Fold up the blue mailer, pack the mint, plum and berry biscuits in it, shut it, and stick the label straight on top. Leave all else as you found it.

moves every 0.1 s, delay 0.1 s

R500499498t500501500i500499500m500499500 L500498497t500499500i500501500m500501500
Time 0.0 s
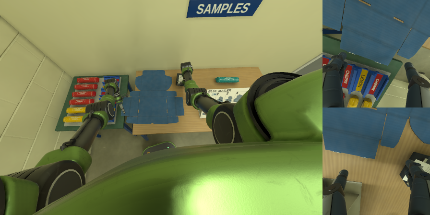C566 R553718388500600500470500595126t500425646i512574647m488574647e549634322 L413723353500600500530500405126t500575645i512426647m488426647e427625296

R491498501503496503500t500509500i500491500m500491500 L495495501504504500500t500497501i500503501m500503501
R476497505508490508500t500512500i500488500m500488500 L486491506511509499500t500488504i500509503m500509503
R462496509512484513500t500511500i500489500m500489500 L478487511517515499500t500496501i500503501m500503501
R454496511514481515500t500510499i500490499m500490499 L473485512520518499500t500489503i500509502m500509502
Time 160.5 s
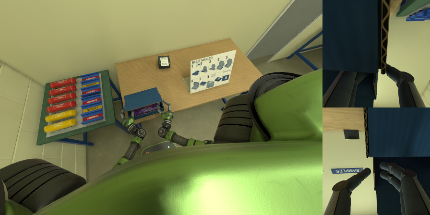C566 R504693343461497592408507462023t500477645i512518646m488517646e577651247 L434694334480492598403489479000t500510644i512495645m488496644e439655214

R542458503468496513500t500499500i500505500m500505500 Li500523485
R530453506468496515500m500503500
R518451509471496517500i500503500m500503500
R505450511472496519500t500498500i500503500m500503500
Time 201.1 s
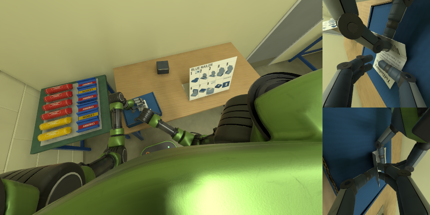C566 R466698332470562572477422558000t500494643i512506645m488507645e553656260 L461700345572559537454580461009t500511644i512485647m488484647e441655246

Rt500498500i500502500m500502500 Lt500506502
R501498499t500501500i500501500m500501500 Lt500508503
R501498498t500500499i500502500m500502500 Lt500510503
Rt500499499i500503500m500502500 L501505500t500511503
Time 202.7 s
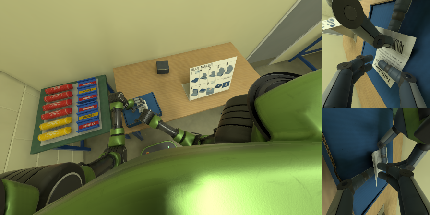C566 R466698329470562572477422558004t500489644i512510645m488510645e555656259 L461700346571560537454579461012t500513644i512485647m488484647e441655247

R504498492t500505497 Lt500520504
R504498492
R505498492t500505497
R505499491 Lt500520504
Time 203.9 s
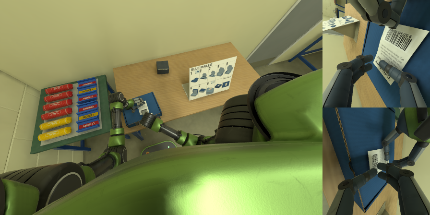C566 R469698324470562572477422558004t500490643i512512645m488511645e559656258 L461700346572559537454580462013t500515645i512485647m488484647e441655247

Rt500493503i500503501m500503501 Lt500523505
Rt500496502i500502501
Rm500502501
R499500501t500499501 Lt500524505
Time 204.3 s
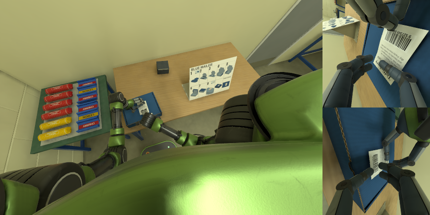C566 R469698324470562572477422558011t500485645i512514646m488513646e559656258 L461700346572559537454580462013t500515645i512485647m488484647e441655247

R499501502
hold
Lt500524504
hold
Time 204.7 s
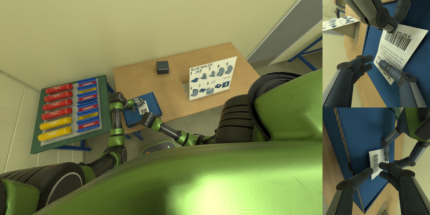C566 R469698325470562572477422558012t500485646i512514646m488514647e558656258 L461700346572559537454580462013t500515645i512485647m488484647e441655247

Lt500525504
hold
hold
R510496492t500497500i500503500m500503500 L505508500
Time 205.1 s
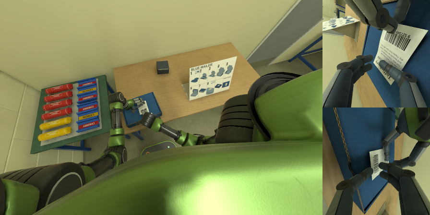C566 R469698325470562572477422558012t500485646i512514646m488514647e558656258 L461700346572558537454580462013t500515645i512485647m488484647e441655247

R521492485t500496500i500504500m500504500 L510507500t500526504
R534488486502500500500t500495500i500505500m500505500 L514507501
R540486495504500501500 L518508501
R546484508507500503500t500495500i500505500m500505500 L520508501
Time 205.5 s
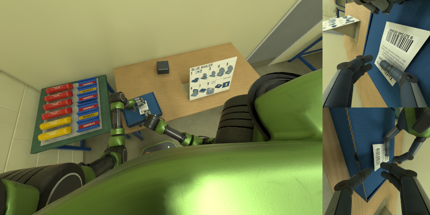C566 R478695321470561573477421557021t500480646i512518647m488519647e569654254 L464699347571559538454580462016t500517645i512485647m488484647e442655247

R549483517509500504500 L519508502t500523504
R550483522510501504500t500495500i500506500m500505500 L514508505
R550483524510501504500i500504500 L509508508t500521504
R549483524511501504500t500495500i500505500m500505500 L504508511
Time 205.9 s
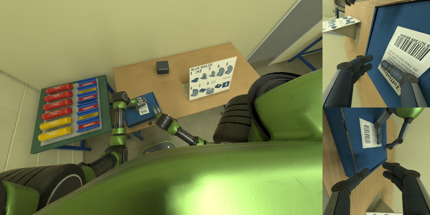C566 R494689328468552579481414548031t500475646i512524647m488523647e578649242 L467699348571559537454580462017t500519646i512485647m488484647e442655249

R550483525511500504500 L501508513t500520504
R550483525511500504500t500494500i500506500m500506500 L498508515
R550483526511500504500t500497500i500503500m500504500 L496508515
R549483526510501504500t500495500i500506500m500506500 L492508512t500519505
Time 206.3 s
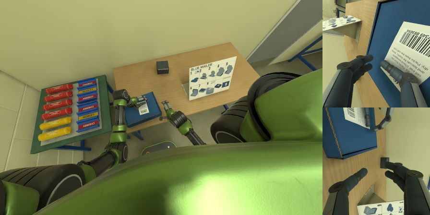C566 R513681337465538585486408535043t500469646i512529647m488529647e574644223 L466699352572559537454580461016t500518646i512485647m488484647e441654253

R546484524510501503500t500496500 L489508507
R532489517507501502500 L485508502t500519504
R516494509 L483508498
L482508496t500520503
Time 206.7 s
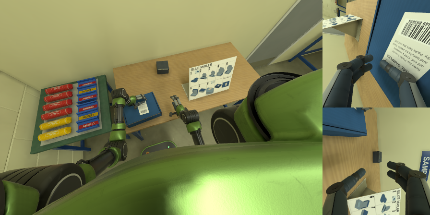C566 R523678342464531588488405529049t500466646i512533647m488533647e559642214 L463699353572558537455581462014t500516646i512485647m488484647e440653254

L482507494
L482507492
L481507492
R499500500 L482507492t500521503
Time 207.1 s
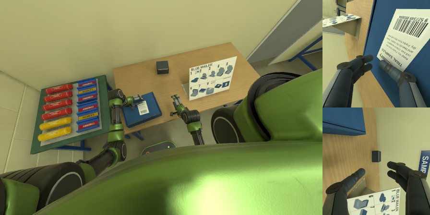C566 R524678342464531588489405529050t500466646i512533647m488533647e559642213 L458699351572558537455581462014t500515646i512485647m488484647e439653252

L482507492
L487507494
L492506496
hold
